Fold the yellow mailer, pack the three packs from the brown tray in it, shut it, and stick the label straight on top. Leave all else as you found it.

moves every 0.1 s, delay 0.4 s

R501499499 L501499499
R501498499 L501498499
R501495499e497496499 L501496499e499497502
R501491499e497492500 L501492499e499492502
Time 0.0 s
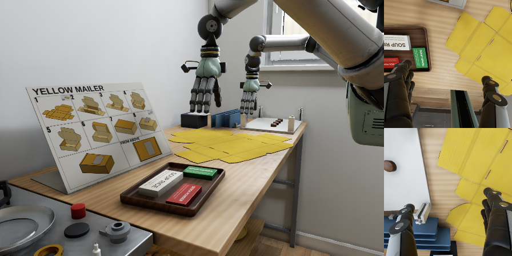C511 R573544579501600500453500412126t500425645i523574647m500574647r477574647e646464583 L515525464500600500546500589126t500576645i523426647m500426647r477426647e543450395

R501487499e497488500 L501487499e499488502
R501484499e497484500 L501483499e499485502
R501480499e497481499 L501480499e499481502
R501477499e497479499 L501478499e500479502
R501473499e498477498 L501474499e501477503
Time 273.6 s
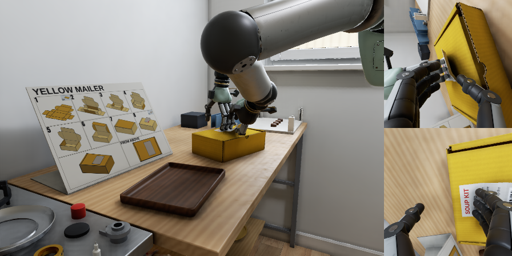C511 R526549521490599512560516422094t500444645i523560646m500556646r477555646e602449518 L543544492484554583501584446032t500527645i523477646m500477646r477478646e517487365

Ri500494501m500497501 L503500497497500497500
hold
R502503501502500501500i500494501
Ri500494501
Ri500494501m500497501r500500501
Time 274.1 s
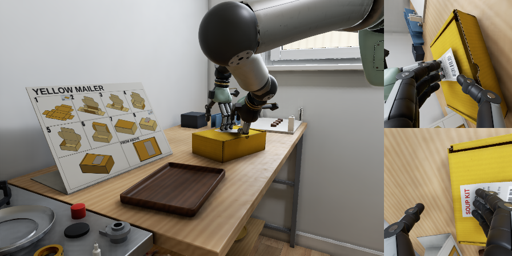C511 R526549521490599512560516422093t500444645i523558646m500555646r477554646e602449518 L544544489487560579506580440030t500525644i523477646m500477646r477477646e516484365

R501503502i500495501m500497501
Ri500495501
Rm500496501 L502500501
Le498497504
Ri500498500
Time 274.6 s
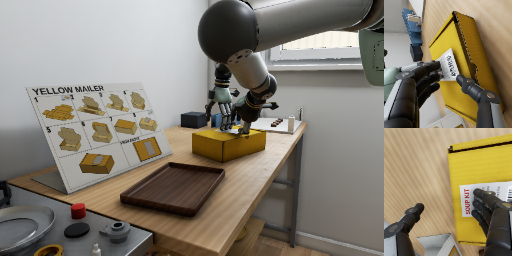C511 R526549521490599512560516422093t500444645i523554646m500555646r477554647e602449518 L544544489488561579506580440030t500525644i523477646m500477646r477477646e516483365

hold
Ri500499500
Ri500501500m500495500 L500497499t500502500i500497500m500497500r500497500
Ri500503500 L499485493t500506500i500494500m500494500r500494500
Rr500499500 L495472487499500501500t500509500i500491500m500491500r500491500
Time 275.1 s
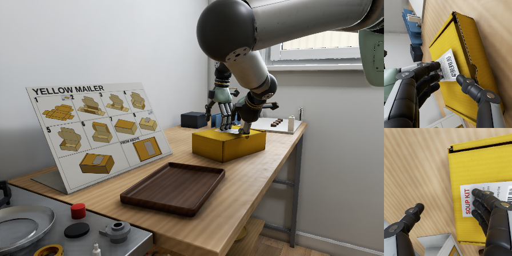C511 R526549521490599512560516422093t500444645i523551647m500555647r477554647e602449518 L545544490488561579506580440030t500525644i523477646m500477646r477477646e516483366

R502502501i500503500m500499500 L483468479494500503500t500511500i500489500m500489500r500489500
Rm500502500 L470470473488499505500t500512500i500488500m500488500r500488500
R502503501i500503500m500503500 L462472470485499505500t500512500i500488500m500488500r500488500
L460473470485498505500t500513500i500488500m500488500r500488500
Ri500504500m500503500r500497500 L457475474486498505500t500511500i500491500m500491500r500490500
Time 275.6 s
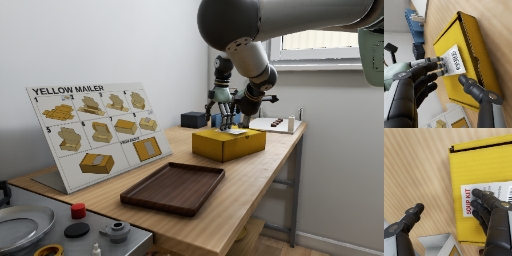C511 R526549521490599512560516422089t500444645i523552647m500551647r477555647e602449518 L541535484487563577505578437045t500532645i523469647m500469647r477469647e516475360

L453476477486498505500t500507500i500494500m500494500r500494500
Rm500503500 L453478478486497505500e498484505
Ri500504500m500503500r500499500 L457480481487497504500e497485507
Rm500503500r500501500 L474487489492499503500
hold
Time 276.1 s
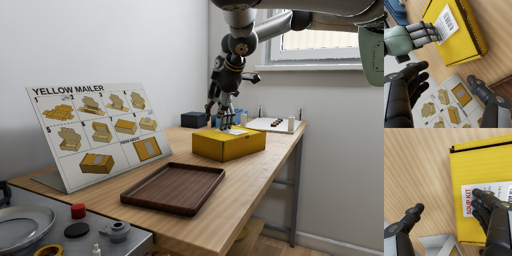C511 R526549521490599513560516422091t500444645i523553647m500553647r477554646e602449518 L517521468478578558500560420076t500548645i523454647m500454647r477453647e518463355

Rm500503500 L501499500
hold
R504503498m500504500
R508503493
R512503488i500504500
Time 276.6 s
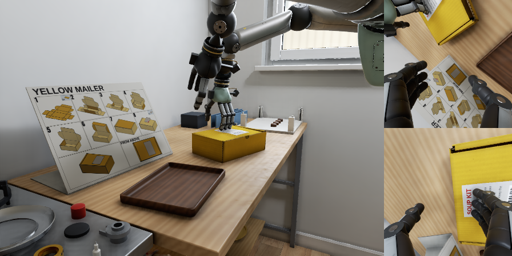C511 R526549521490599513560516422091t500444645i523554647m500553647r477553646e602449518 L505516463474584548499550413078t500549645i523453647m500453647r477453647e517459356

R514503485
R514502484
R515503484m500504500
R514502484i500505499
R514502485
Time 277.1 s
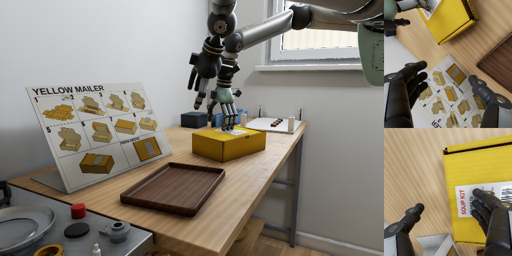C511 R529549518490599513560517422092t500444645i523553647m500554647r477554646e604447520 L505517463474584548499550413078t500549645i523453647m500453647r477453647e517459356

R514502485
R513502485i500501500
R512502485i500497500
R506502487
R498502491
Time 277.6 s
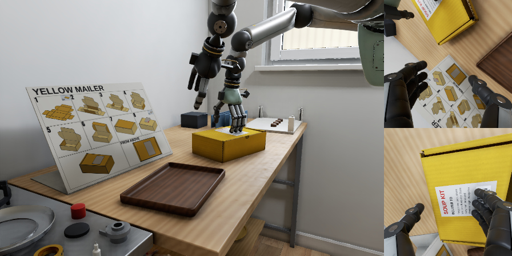C511 R535550510490599514560517422092t500444645i523558646m500554647r477554646e606445523 L505517463474584548499550413078t500549645i523453647m500453647r477453647e517459356

R491502501m500505499 L501499500
R488501511
R486502517i500499501
R486502518m500498501
R486502519m500496501r500497501
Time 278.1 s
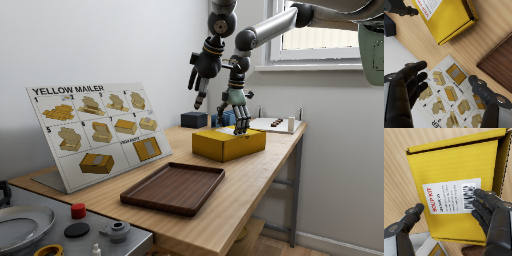C511 R536550505490599513561516422096t500444645i523555646m500558646r477554646e605446521 L505516463474584548499550413078t500549645i523453647m500453647r477453647e517459356

R486502519m500494501r500496501
R486502519i500497500m500493501r500495501
R486502519m500492501
R486502519m500493501r500494501
R488502518i500497500
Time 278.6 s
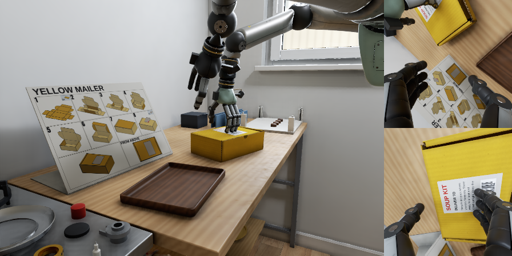C511 R528550514491599512561516422098t500444645i523556647m500560646r477557646e602449518 L505516463474584548499550413078t500549645i523453647m500453647r477453647e517459356

R496502515m500495501
R504502511m500496501r500495501
R510502511i500498501
R512502508m500498501
R514502500i500501500r500498501
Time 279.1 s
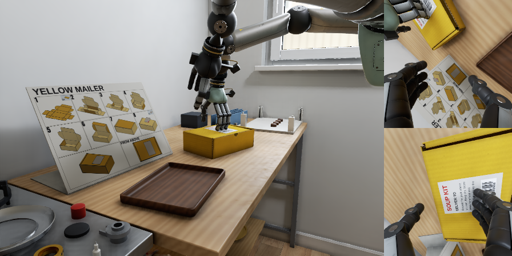C511 R521550522490599512561516422092t500444645i523554646m500553646r477555646e599452513 L505516463474584548499550413078t500549645i523453647m500453647r477453647e517459356

R516503489i500501500m500500501
R518503483i500502500m500502500r500501500
R519502481i500502500m500505500r500504500
R518502480i500502500m500507500r500506500
R518502481i500503500m500507500r500506500
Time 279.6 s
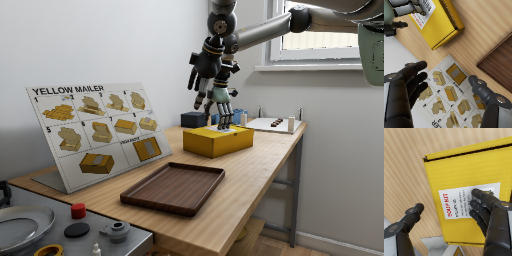C511 R526550523490599513560517422087t500444645i523552647m500548647r477548647e603450520 L505516463474584548499550413078t500549645i523453647m500453647r477453647e517459356

R518502481i500502500m500507499r500506499
R517502482i500501500r500505499
R517502482i500499500m500505499r500504499
R516501483m500501500r500501500
R512501489i500501500
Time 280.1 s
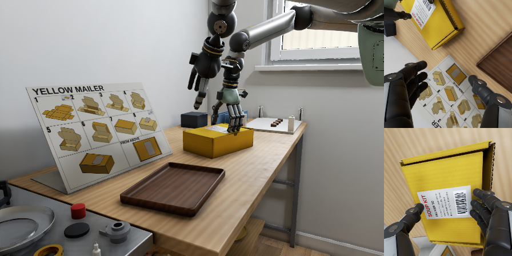C511 R535550513490599513560517422090t500444645i523555647m500552647r477552647e607447524 L505516463474584548499550413078t500549645i523453647m500453647r477453647e517459356

Rr500499500
hold
R501500500m500502499
hold
hold
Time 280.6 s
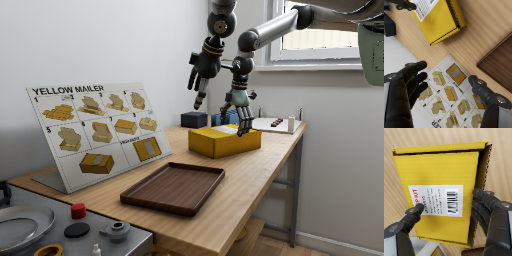C511 R540551507490598514560517422091t500444645i523554647m500554647r477555647e608446526 L505516463474584548499550413078t500549645i523453647m500453647r477453647e517459356

R502487499 L501510510495511499500
R501476502 L500522521489522499500
R493478518500500501500m500501500 L500527526487527499500
R485488534499500501500m500499501 L500526526487527498500
R479494540 L500526526487527498500
R477498538 L501526526488528499500e492495553
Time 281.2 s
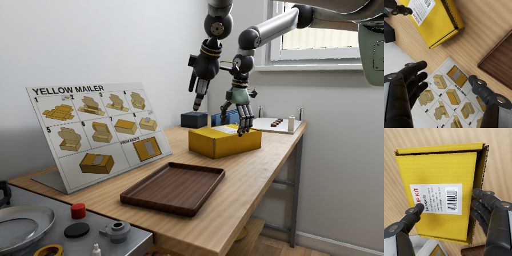C511 R540546507489598514560518422093t500444645i523554647m500555646r477554647e609443526 L505521467482587545485543411078t500549645i523453647m500453647r477453647e514460362

R476500535e487511485 L502525524488527499500e496485556
R477501533 L501523524488526499500e500483563
R484503523 L501524525488526499500e506483570
R492508513 L500524524489525499500e511491569
R496508508 L500516515493515500500
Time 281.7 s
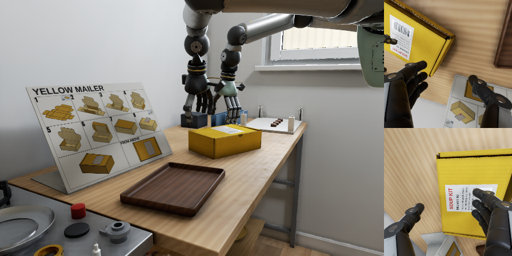C511 R529543527489599513560517422092t500444645i523554647m500554647r477554647e607446524 L505537481504597526441523423078t500549645i523453647m500453647r477453647e509458390

R497507506 L502513504
R499504502 L502510498
L502509498
L501509499
L501509501
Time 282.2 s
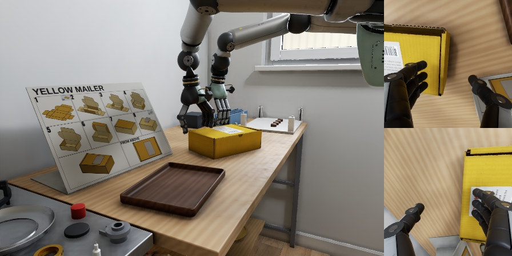C511 R522547535489599513560517422092t500444645i523554647m500554647r477554647e602451519 L505548491511599507418514444078t500549645i523453647m500453647r477453647e512454415

L502505501
L502501500
hold
hold
Lr500499500
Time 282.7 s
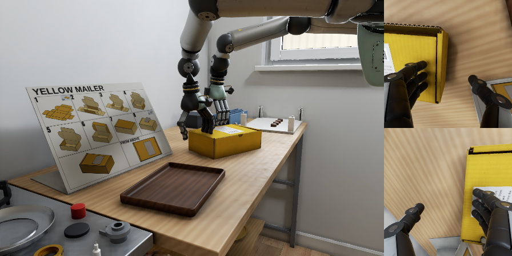C511 R522547535489598513560517422092t500444645i523554647m500554647r477554647e602452518 L505553490511599508419514443078t500549645i523453647m500453647r477453647e512457416

hold
R503503500
R503507500
R502507500
R502506500
R502505500
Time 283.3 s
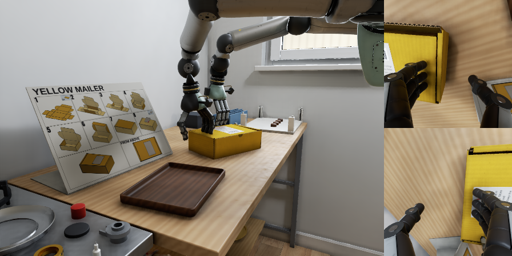C511 R522548535489598513560517422092t500444645i523554647m500554647r477554647e602452519 L505553490511599508419514443078t500549645i523453647m500453647r477453646e512457415

R502504500
R506504495i500501500m500501500
R510504490 Lr500500501
R512504487i500503500
R512503485i500504500
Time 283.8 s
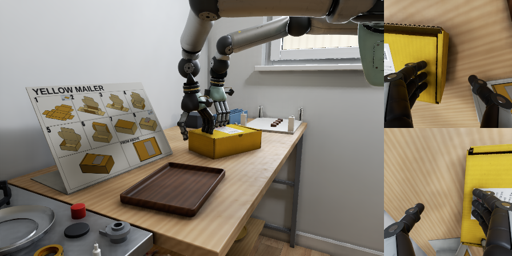C511 R522549535489599513560516422092t500444645i523554647m500554647r477554647e602454518 L505553490511599508419514443078t500549645i523453647m500453647r477452646e512457416

R512503485i500505500m500505499
R512504486i500505500
R512503487i500506500m500505499
R512503486i500507500m500504500
R512503486i500508500m500500501
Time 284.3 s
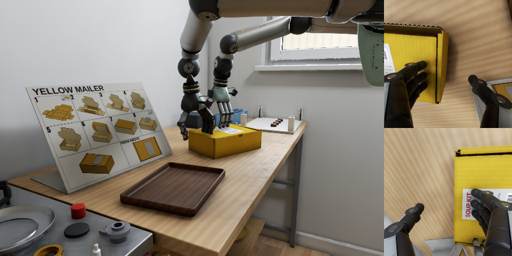C511 R526549530489599513560517422089t500444645i523551647m500551647r477554647e605450523 L505553490511599508419514443079t500549645i523453647m500452647r477452647e512457415

R512504486
R512504485i500509499m500498500
R512504486
R512503486i500508499m500501500
R511503487
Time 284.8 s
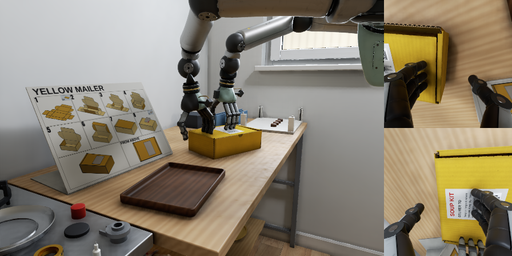C511 R532549523489599513560517422093t500444645i523552647m500555646r477554647e607448526 L505553490511599508419514444079t500549645i523453647m500452647r477452647e512457415

R508503492m500502500
R504503496
R499503497i500505500
R495503494m500503500
R492503492i500503500
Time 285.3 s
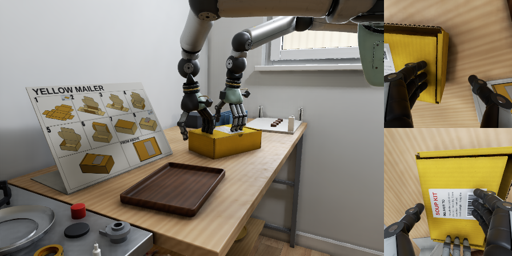C511 R537550516489599513560517422091t500444645i523556646m500553647r477554647e609447528 L505553490511599508419514444079t500549645i523453647m500452647r477452647e512457415

R492503493i500501501m500502500 Lr500499500
R496503496
Ri500498501
R500503499i500497501
Ri500496501 Lr500500499
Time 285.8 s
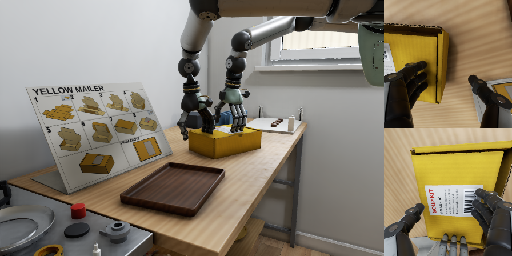C511 R534550514490599513561516422093t500444645i523559646m500555646r477554647e606448524 L505553490511599508419514443079t500549645i523453647m500452647r477453647e512457415

Ri500495501m500499500
Ri500494501
R501499500t500497500i500496501m500502500r500503500 L501497500t500502500i500498500m500498500r500498500
R502483501t500493500i500500501m500507500r500507500 L500480499t500506500i500495500m500494500r500494501
R505465503t500490500i500506501m500510500r500510500 L499462497t500509500i500491500m500491500r500491501e501475495
R516457504t500489500i500511500m500510500r500511500 L499452486t500511500i500489500m500490500r500490500e501465486
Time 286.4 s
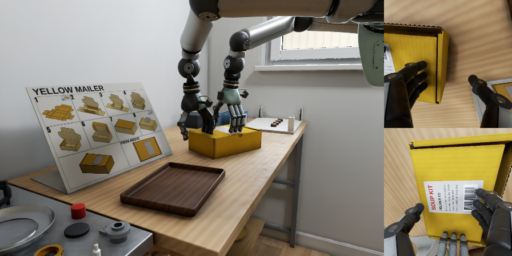C511 R534550513490599512561516422093t500444645i523559646m500555646r477554647e606449524 L505553490511599508419514443079t500549645i523453647m500452647r477452646e512457416

R526460504r500507500 L501452474t500512500i500489500m500489500r500490500e501463475
R531465505 L502457466t500511500i500489500m500489500r500489500e501469468
R532469507 L501462462t500510500i500492500m500492500e503471465
R533473508e528472514 L499466458r500495500e504477462
R537475509e531471513 L500469460e504485463
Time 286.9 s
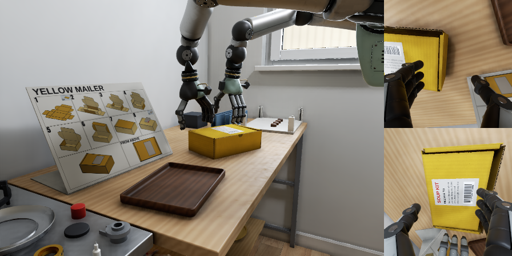C511 R537536514488598513560518422114t500434645i523565647m500566647r477566647e613438530 L504537486511599508419514443097t500558645i523443647m500443647r477443647e512444408

R539475508e532478515 L502481474i500499500e503494479
R537478508 L502493492
R523487507
hold
hold
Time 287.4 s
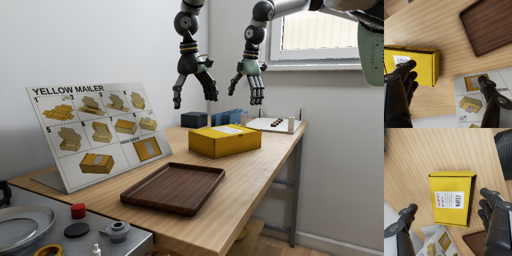C511 R555520518488598513560518422119t500431645i523567647m500567646r477567647e630424539 L503518465511599508419514443118t500569645i523433647m500433647r477432647e514433388

hold
hold
R503498499
L503498500
L503497500
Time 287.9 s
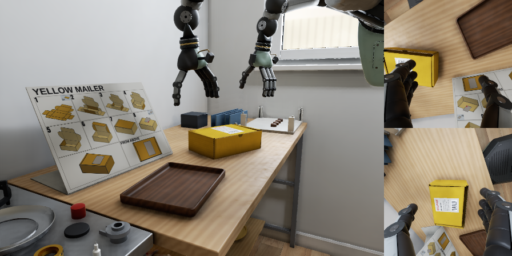C511 R563516520488598513560517422119t500431645i523567647m500567646r477567647e635422541 L503518465511599507419513443119t500570645i523432647m500433647r477432647e514433388

R501500501
hold
hold
hold
hold
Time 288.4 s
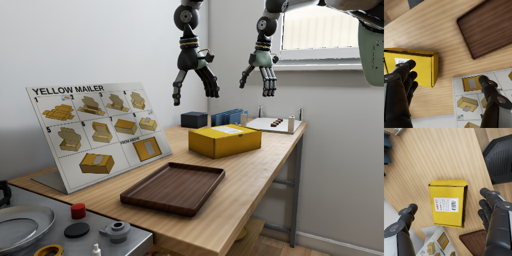C511 R563516520489598513560517422119t500431645i523567647m500567646r477567647e635422541 L504518464511599508419513443119t500570645i523432647m500433647r477432647e514433388

hold
hold
hold
hold
hold
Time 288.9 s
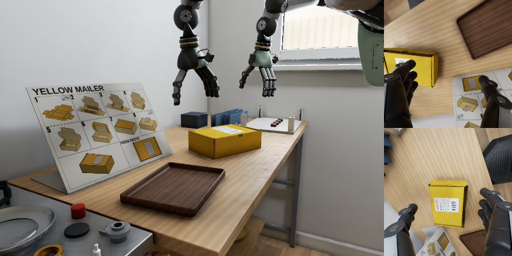C511 R563516520489598513560517422119t500431645i523567647m500567646r477567647e635422541 L504518464511599508419513443119t500570645i523432647m500433647r477432647e514433388

hold
hold
hold
hold
hold
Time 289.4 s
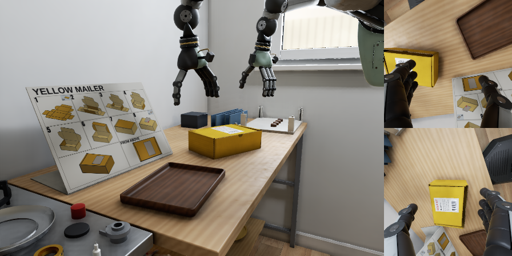C511 R563516520489598513560517422119t500431645i523567647m500567646r477567647e635422541 L504518464511599508419513443119t500570645i523432647m500433647r477432647e514433388

done
